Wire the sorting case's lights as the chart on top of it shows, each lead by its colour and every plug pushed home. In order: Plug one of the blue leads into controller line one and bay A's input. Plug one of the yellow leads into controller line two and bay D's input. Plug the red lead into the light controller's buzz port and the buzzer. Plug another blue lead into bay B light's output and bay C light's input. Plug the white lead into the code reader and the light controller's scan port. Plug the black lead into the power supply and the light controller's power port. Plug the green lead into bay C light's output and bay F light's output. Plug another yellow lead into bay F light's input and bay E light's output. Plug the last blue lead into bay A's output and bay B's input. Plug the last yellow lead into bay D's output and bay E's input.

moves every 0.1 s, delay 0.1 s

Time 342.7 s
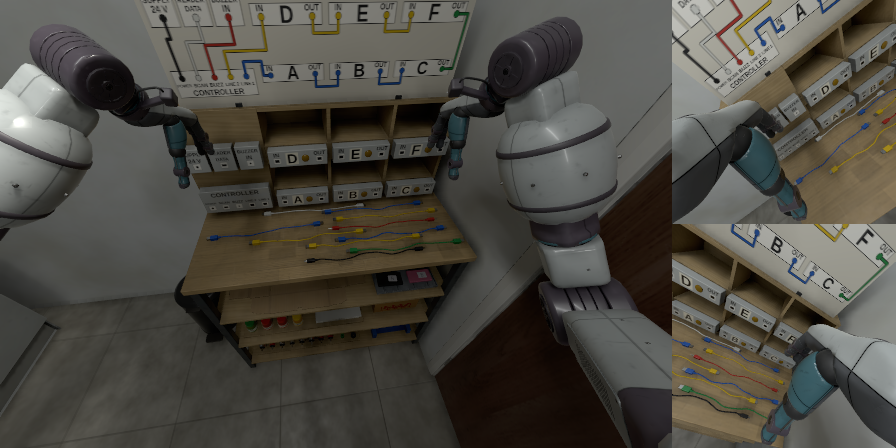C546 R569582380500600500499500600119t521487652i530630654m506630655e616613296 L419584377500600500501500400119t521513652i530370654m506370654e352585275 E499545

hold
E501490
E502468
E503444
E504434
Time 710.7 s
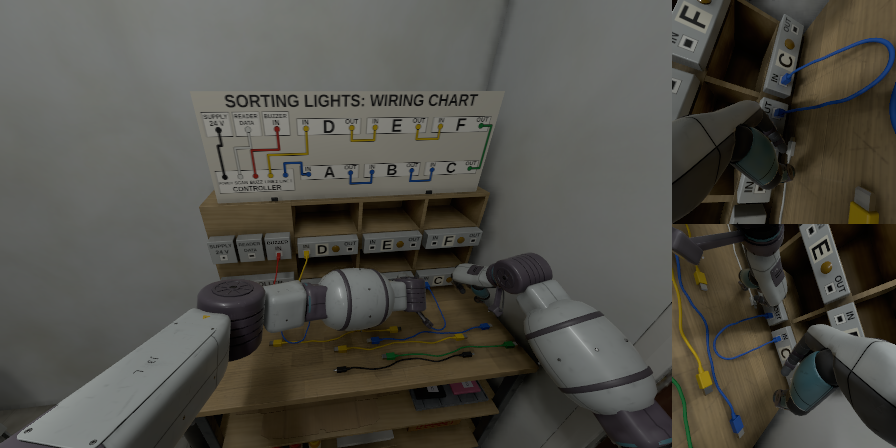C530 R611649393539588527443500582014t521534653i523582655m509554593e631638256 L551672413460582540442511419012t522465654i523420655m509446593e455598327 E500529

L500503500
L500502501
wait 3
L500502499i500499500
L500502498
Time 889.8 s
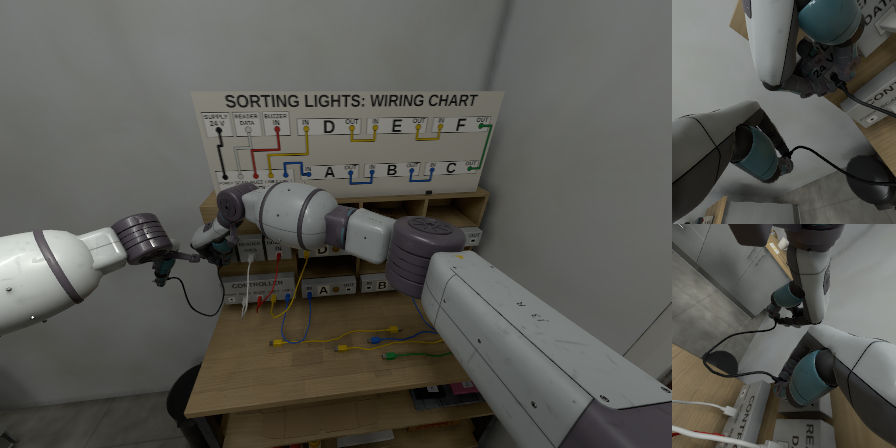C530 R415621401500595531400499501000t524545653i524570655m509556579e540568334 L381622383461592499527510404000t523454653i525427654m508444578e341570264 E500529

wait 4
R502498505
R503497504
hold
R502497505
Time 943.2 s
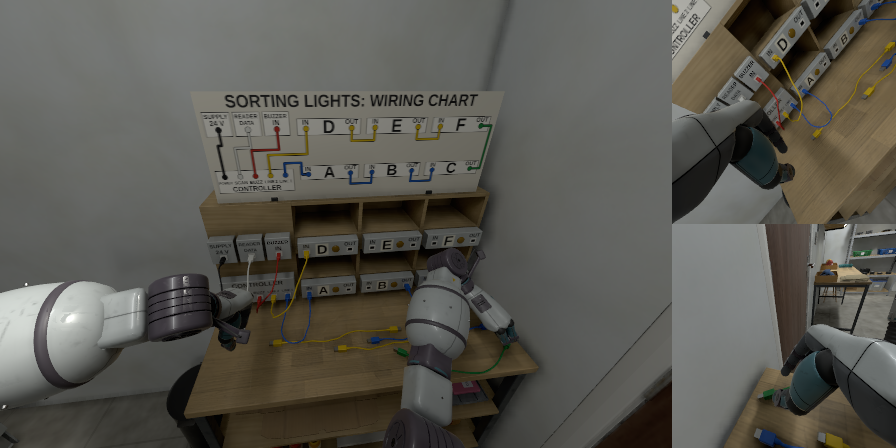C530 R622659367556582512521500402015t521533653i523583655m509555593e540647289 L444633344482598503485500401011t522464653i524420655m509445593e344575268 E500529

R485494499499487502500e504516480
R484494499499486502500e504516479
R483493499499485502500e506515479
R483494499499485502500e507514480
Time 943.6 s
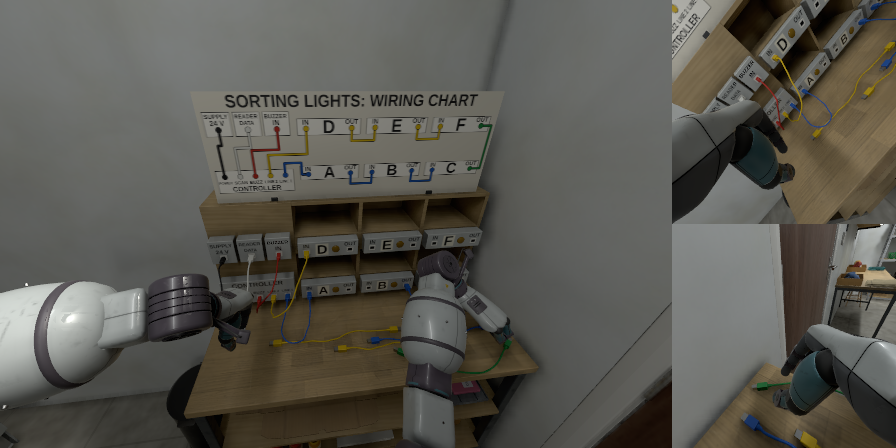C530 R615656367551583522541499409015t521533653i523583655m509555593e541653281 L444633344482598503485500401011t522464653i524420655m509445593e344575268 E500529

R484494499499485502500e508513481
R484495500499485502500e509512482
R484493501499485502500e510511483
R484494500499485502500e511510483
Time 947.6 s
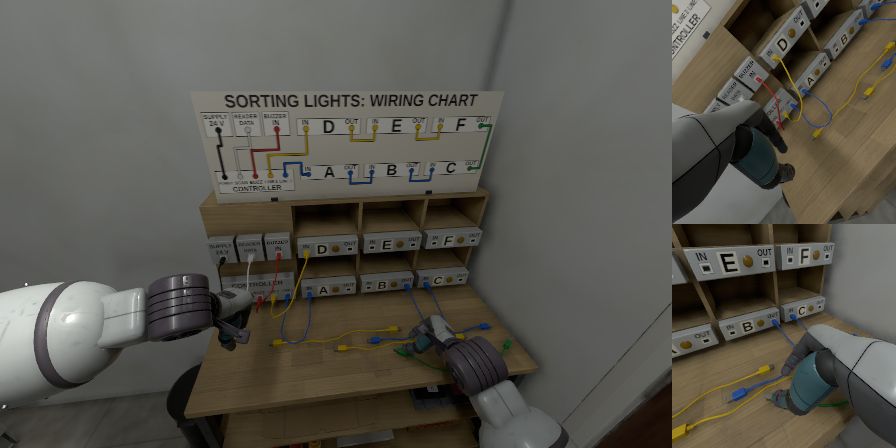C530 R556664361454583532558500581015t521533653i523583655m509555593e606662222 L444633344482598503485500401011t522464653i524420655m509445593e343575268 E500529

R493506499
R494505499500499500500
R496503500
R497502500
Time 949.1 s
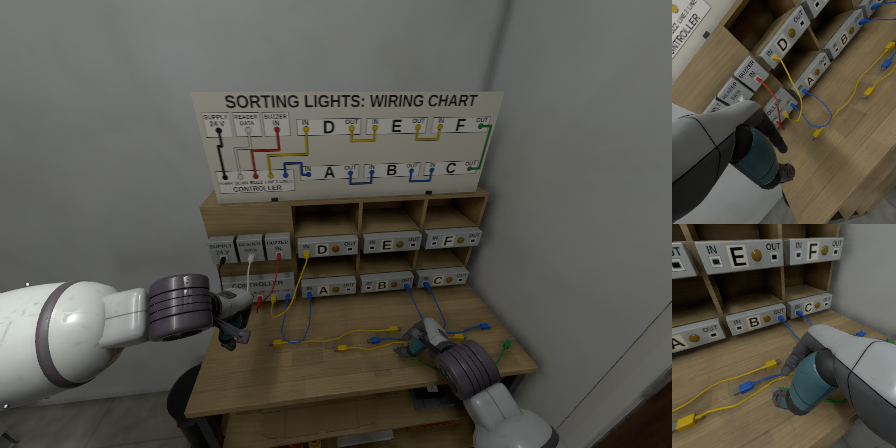C530 R553666361454583532557500582015t521533653i523583655m509555593e606663222 L444634345482598503485500401011t522464653i524420655m509445593e344575269 E500529

R502504500499499501500
R502506500498498502500
R502507500498497502500
R503506500498497501500
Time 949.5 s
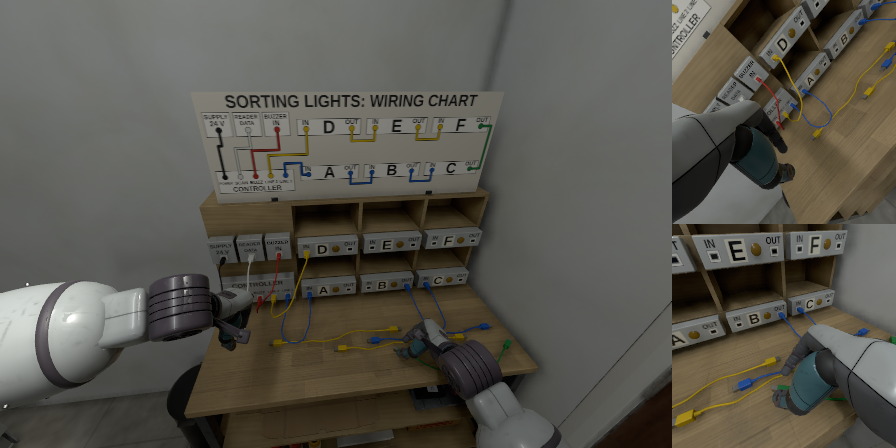C530 R554669361452583528554503584015t521533653i523583655m509555593e608662222 L444634345482598503485500401011t522464653i524420655m509445593e344575269 E500529

R503507500498497501500
R503506500498497502500
R502505500498498501500
hold
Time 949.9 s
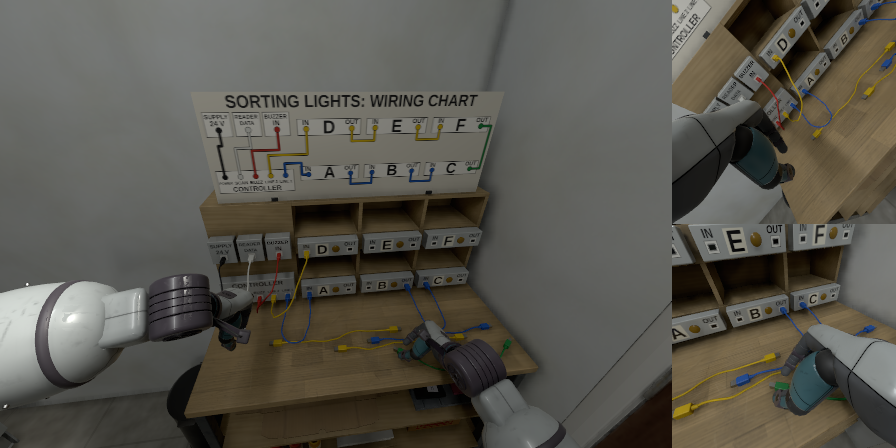C530 R554671361449583524551506586015t521533653i523583655m509555593e610660222 L444634345482598503485500401011t522464653i524420655m509445593e344575269 E500529

R500501500
hold
R500500500
hold
R500501499
R499503499500499501500
R499504498
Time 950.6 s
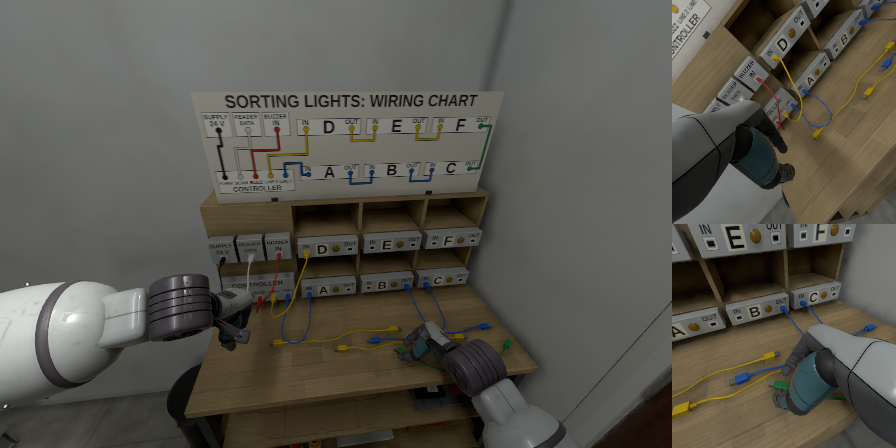C530 R554672361449583523550507586015t521533653i523583655m509555593e610660222 L444634345482598503485500401011t522464653i524420655m509445593e344575269 E500529

R500504499
R500504499500499500500
R499504499
hold
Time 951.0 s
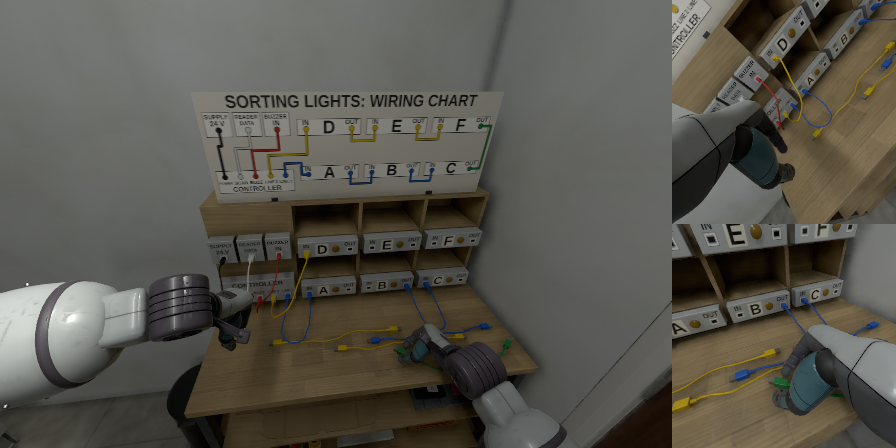C530 R554674360448583523549507587015t521533653i523583655m509555593e611660221 L444634345482598503485500401011t522464653i524420655m509445593e344575269 E500529

R499501498
R499500498
R499500498
R499499498
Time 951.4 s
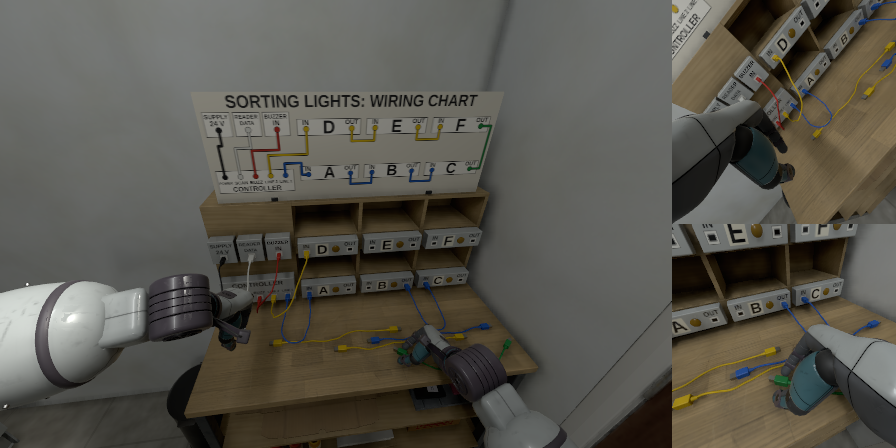C530 R554674359448582523549507587015t521533653i523583655m509555593e611660220 L444634345482598503485500401011t522464653i524420655m509445593e344575269 E500529

R499499498
R499499498
R498499498
R499499498
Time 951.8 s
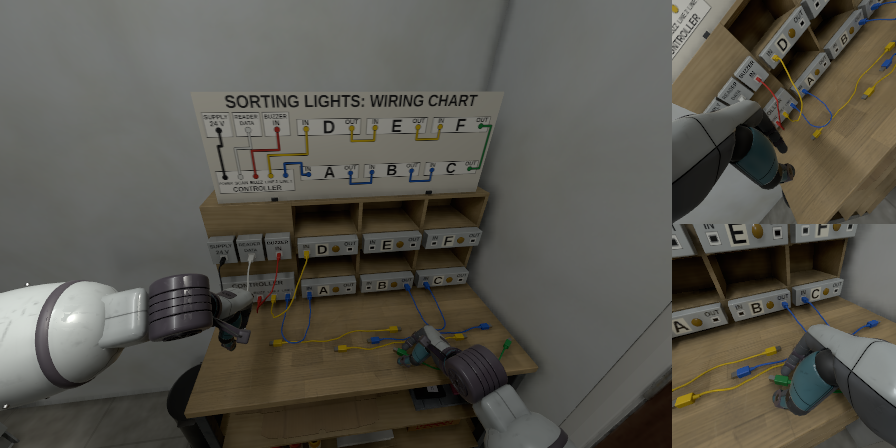C530 R553673359448582523549507587015t521533653i523583655m509555593e610660220 L444634345482598503485500401011t522464653i524420655m509445593e344575269 E500529

R499499498
R499499497
R498499497
R498499497
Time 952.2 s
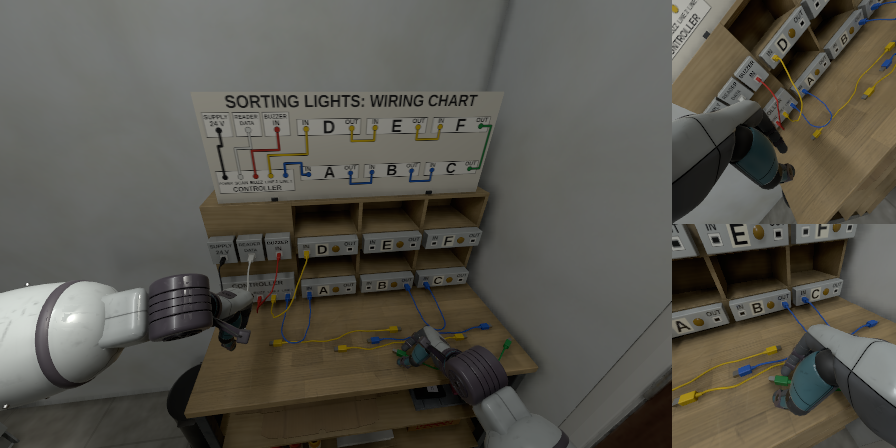C530 R553673357448583523549507587015t521533653i523583655m509555593e610660219 L444634345482598503485500401011t522464653i524420655m509445593e344575269 E500529

R498499498
R498500498
R498500498
R498500498
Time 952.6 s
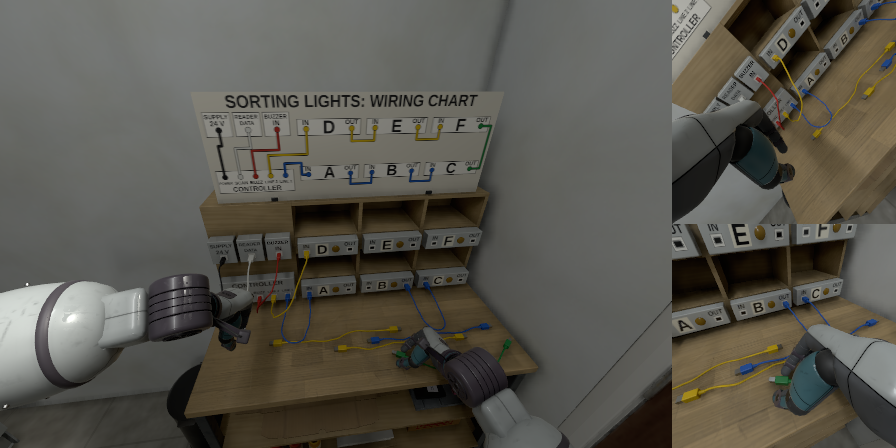C530 R552673357448583523549507587015t521533653i523583655m509555593e610661218 L444634345482598503485500401011t522464653i524420655m509445593e344575269 E500529

R499499498
R500500498
R500500498
hold
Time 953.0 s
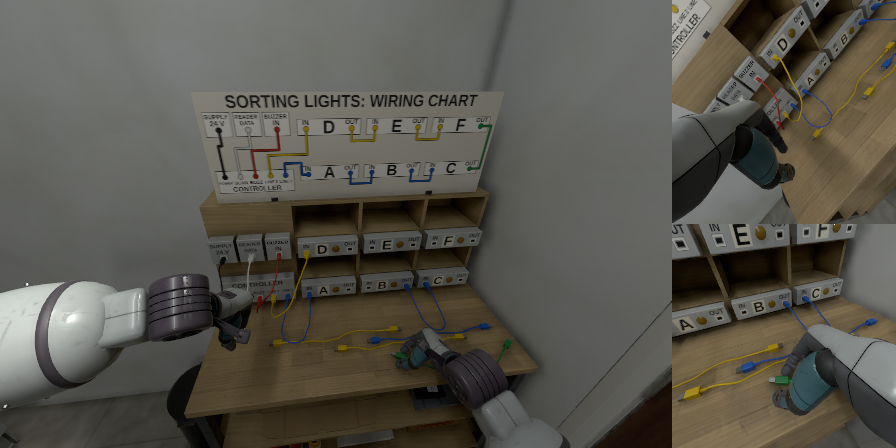C530 R551673356448583523549507587015t521533653i523583655m509555593e610661218 L444634345482598503485500401011t522464653i524420655m509445593e344575269 E500529

hold
hold
hold
R500498500
R500497500
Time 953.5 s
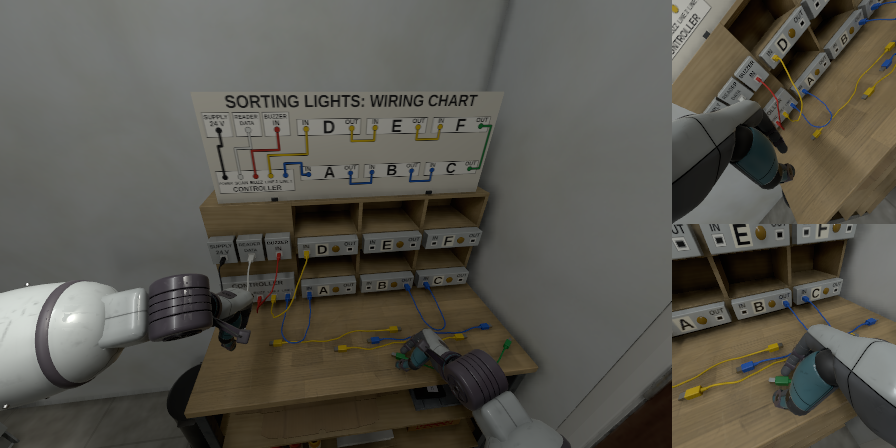C530 R551673356448583523549507587015t521533653i523583655m509555593e610661218 L444634345482598503485500401011t522464653i524420655m509445593e344575269 E500529

R500496500
R500496500
R500495500
R500495500
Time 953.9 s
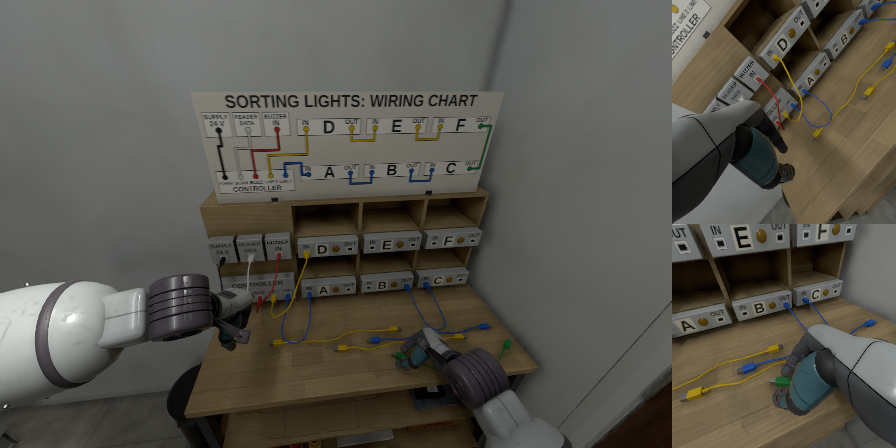C530 R551671356448583523549507587015t521533653i523583655m509555593e610661218 L444634345482598503485500401011t522464653i524420655m509445593e344575269 E500529

R500497499500497500500
R500499498500494500500
R500499498500493500500
R500499497500493500500
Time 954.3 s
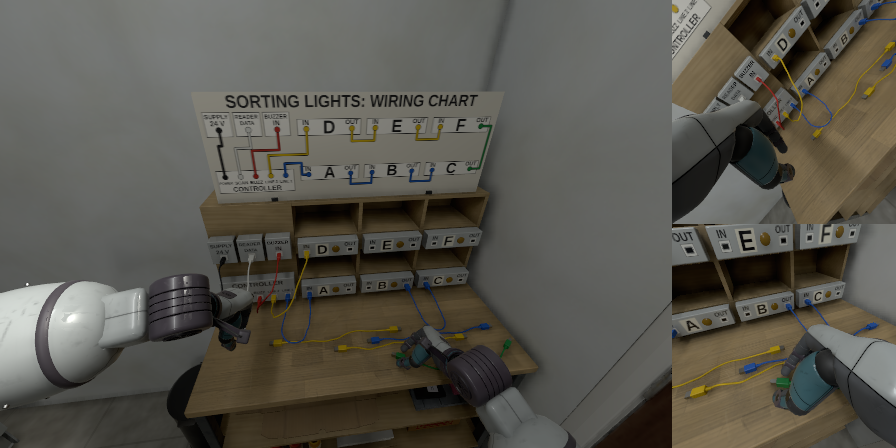C530 R551670355447583520544507589015t521533653i523583655m509555593e614658219 L444634345482598503485500401011t522464653i524420655m509445593e344575269 E500529

R500499497500493500500
R499500497500494500500e515491503
R499500497500494500500
R499500497500493500500
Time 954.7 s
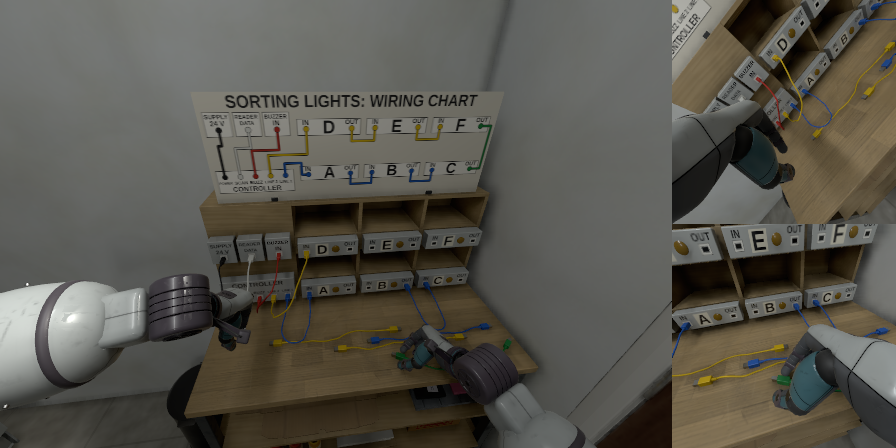C530 R551669354446583516537507593015t521533653i523583655m509555593e618656220 L444634345482598503485500401011t522464653i524420655m509445593e344575269 E500529

hold
hold
hold
hold
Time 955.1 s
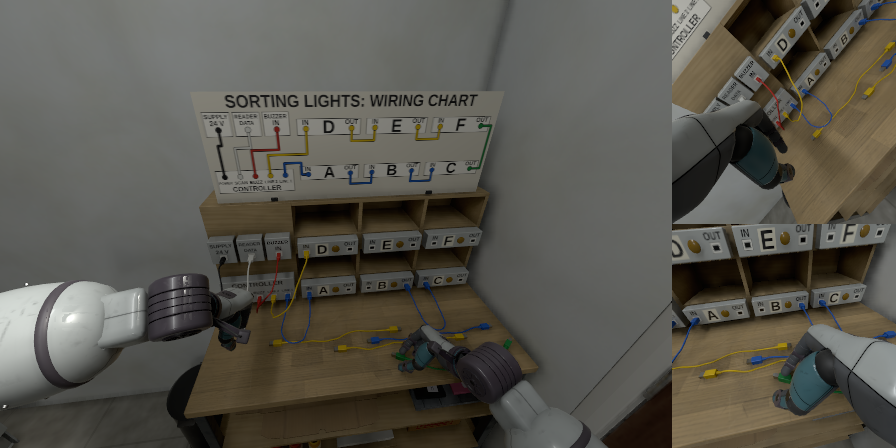C530 R551669353445583512531507595015t521533653i523583655m509555593e622653220 L444633344482598503485500401011t522464653i524420655m509445593e344575268 E500529

R500501500
R500503499
R500504499
R500503499
R500503500
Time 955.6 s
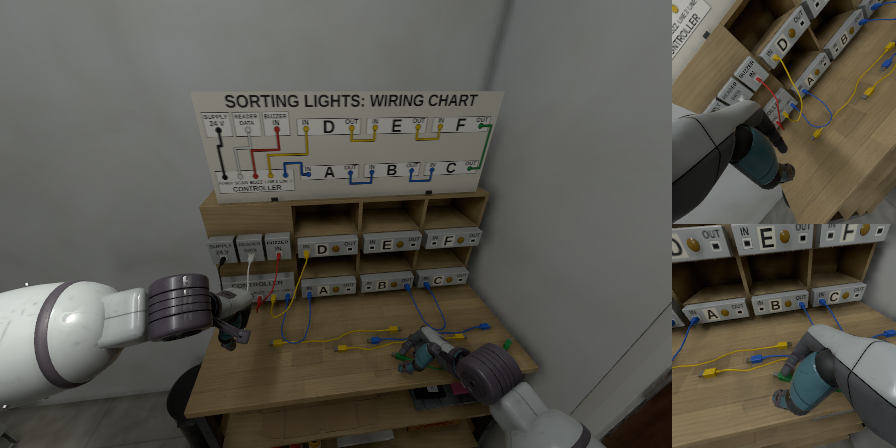C530 R551670353445583512531506595015t521533653i523583655m509555593e622654220 L444633344482598503485500401011t522464653i524420655m509445593e344575268 E500529

R500504499
hold
R499503497i499501500
R498503497
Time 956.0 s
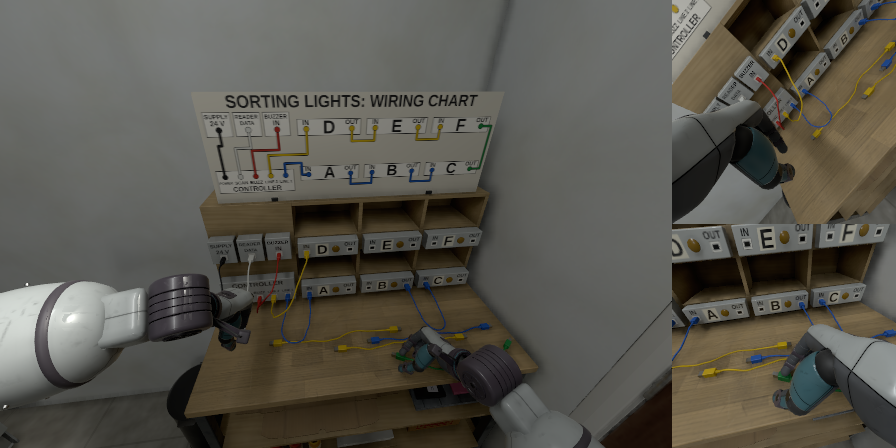C530 R551670353445583513531506595015t521533653i524583655m509555593e622654219 L444634345482598503485500401011t522464653i524420655m509445593e344575269 E500529

R498502496i498501499
R498502496
R499502497i499500499
R499502497
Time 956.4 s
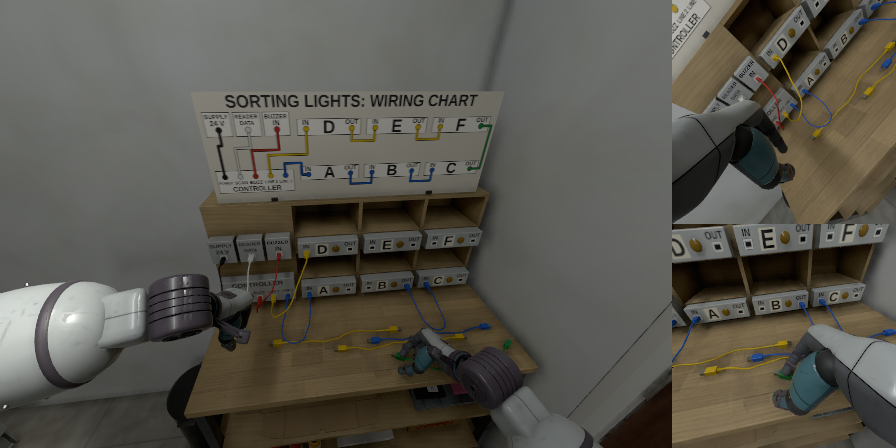C530 R550670351445583513531506595016t521533653i523584654m509555593e622654218 L444634344482598503485500401011t522464653i524420655m509445593e344575269 E500529

R498502497i499499500
R498501497
R498501497i499501501
R498501497
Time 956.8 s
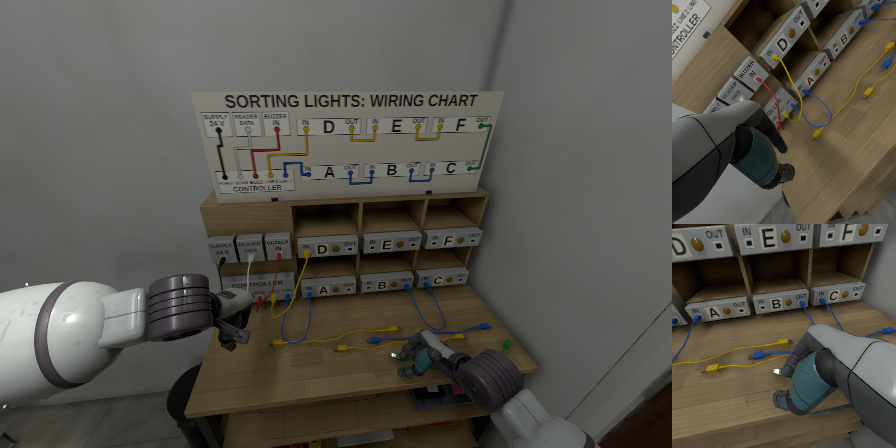C530 R550670350445583513531506595015t521533653i523582654m509554592e621654217 L444633344482598503485500401011t522464653i524420655m509445593e344575269 E500529

R499501497
R499501497
R499501498
R499501498
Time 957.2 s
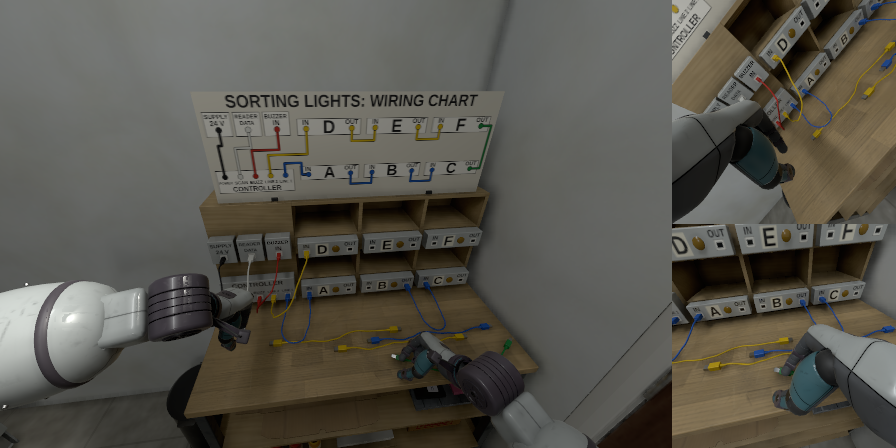C530 R549671348445583512531506595016t521533653i523583655m509554592e621654216 L444633344482598503485500401011t522464653i524420655m509445593e344575268 E500529

R499500498
R499501498
R499501498i500499500
R499501498i500499500
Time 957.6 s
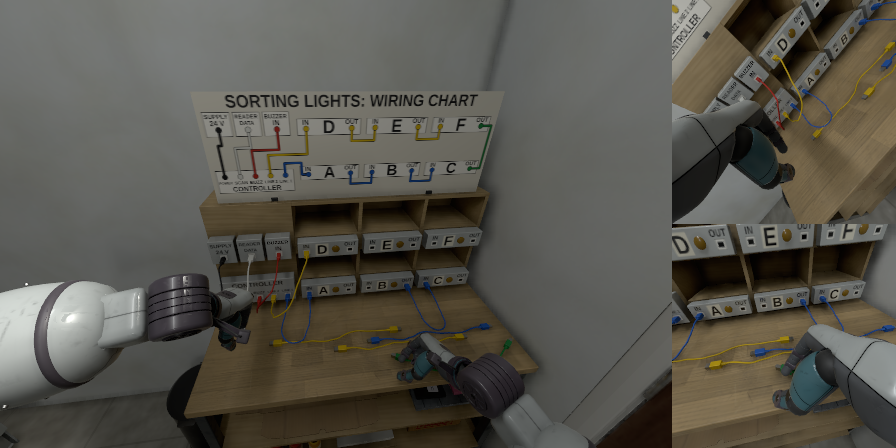C530 R549671348445583512531507595016t521533653i523584655m509554592e621654215 L444633344482598503485500401011t522464653i524420655m509445593e344575268 E500529

R499500498i500499500
R499501498i500501500
R499501498i500501500
R499501498
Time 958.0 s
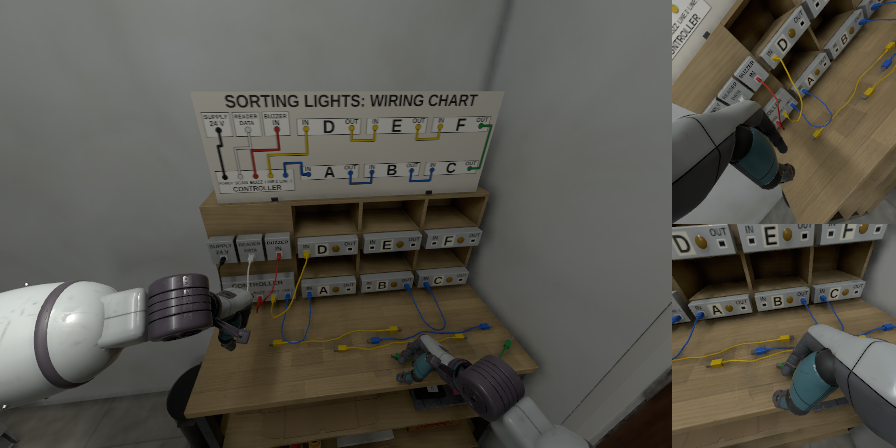C530 R548671347445583512531507595016t521533653i523583655m509554592e621654214 L444633344482598503485500401011t522464653i524420655m509445593e344575268 E500529

R499500498
R500499499
R501498500
R501497501
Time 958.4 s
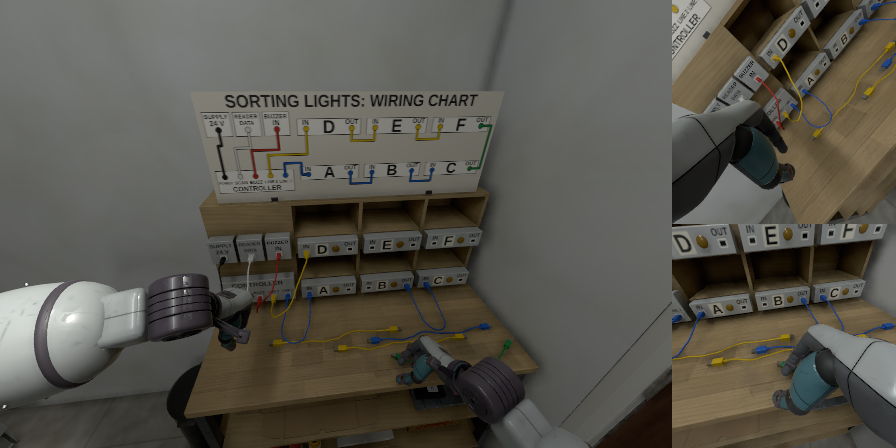C530 R548671346445583512531507595016t521533653i523584655m509554592e621654214 L444633344482598503485500401011t522464653i524420655m509445593e344575268 E500529

R500497501
R500497501
R500497501
hold
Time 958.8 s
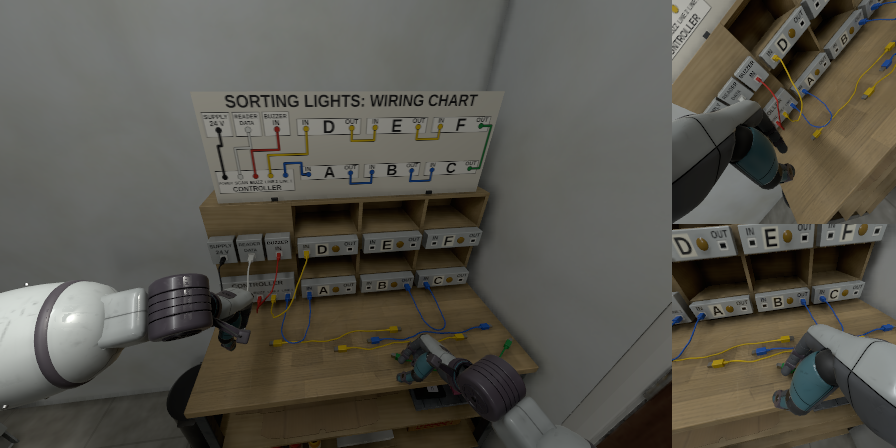C530 R548670346445583512531507595016t521533653i523584655m509554592e621654215 L444633344482598503485500401011t522464653i524420655m509445593e344575268 E500529

hold
hold
R502499503
R503499505
R503498506
